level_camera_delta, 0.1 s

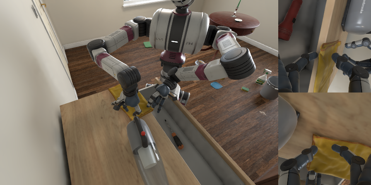R -43 595 429, -2 100 1, -81 -2 59, 30, tips 0 -25 145, 23 103 129, 0 23 147, -23 101 131. L 64 634 495, -63 47 -62, -33 -88 -33, 30, tips 0 25 145, 23 -102 130, 0 -23 147, -23 -103 129. Camera 826, 0 73 69, 100 0 0

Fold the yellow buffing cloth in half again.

R500500500500500500501t500499501i500500500m500500500r500502498 L500500500500500500490t500496500i500499499m500506500r500500500
